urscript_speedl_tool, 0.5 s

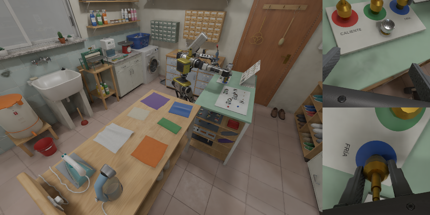R 929 895 1754, 0 100 -1, 100 0 5, 37. L 871 845 2015, 34 63 -70, -90 0 -44, 110. Base. Camera 1797, 0 63 78, 100 -1 0

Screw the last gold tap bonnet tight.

speedl(in_tool([-0.001, 0.000, 0.000, 0.00, 0.00, 1.92]), a=5) # right
rq_move(179) # right
speedl(in_tool([0.000, 0.000, 0.000, 0.00, 0.00, 0.00]), a=5) # left
rq_move(0) # left
set_base([0.000, 0.000, 0.000])
